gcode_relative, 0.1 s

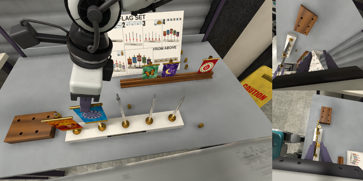R 334 95 244, 1 34 -94, 100 -3 0, 22. L 461 411 263, 42 -53 -74, 78 62 0, 51. Base. Head -10 55. Camera 141 -12 551, 56 -10 -82, -17 -99 0

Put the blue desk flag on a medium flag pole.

T1 G91 G1 X0.1 Y0.9 Z-2.7 A0.0 B0.0 C0.0 S0.4
